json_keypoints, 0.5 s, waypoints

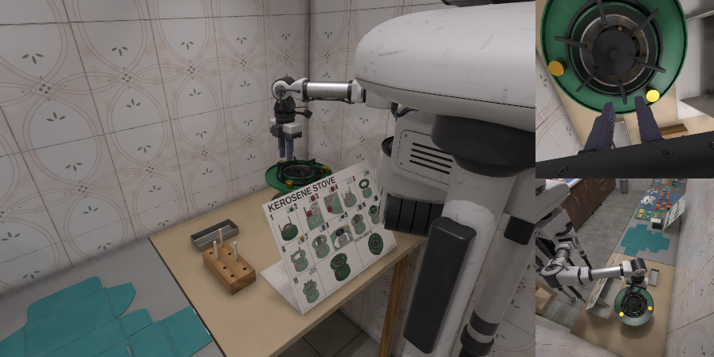R 765 -138 269, 0 0 -100, -100 -1 0, 27. Base. Camera 21 462 671, 73 -51 -45, -59 -80 -5
{"arm": {"points": [765.7, -138.5, 388.9, 789.0, -138.1, 268.8, 742.0, -138.5, 268.9]}, "base": [0.0, 0.0, 0.000]}

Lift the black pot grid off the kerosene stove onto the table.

{"arm": {"points": [770.4, -146.1, 329.3, 793.8, -146.3, 209.3, 746.8, -145.9, 209.4]}, "base": [0.0, 0.1, 0.000]}
